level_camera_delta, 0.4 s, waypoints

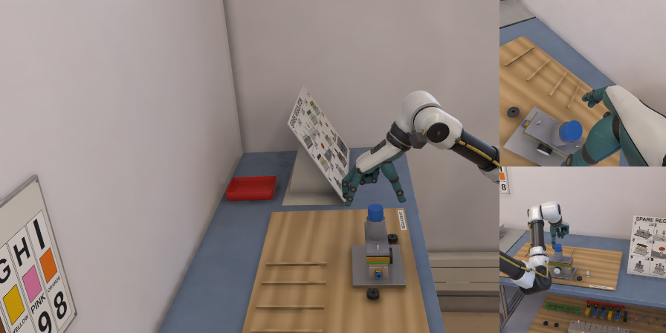R 215 583 1131, 0 100 0, -99 0 16, 96, tips 15 -12 123, 24 106 124, 6 102 125, -10 40 66, -21 39 59. Base. Camera 776, -4 39 92, 99 12 0

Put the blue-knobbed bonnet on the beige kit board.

R500514502500500500485t500515501i500487501m500493500r500500500l500500500 B500500500
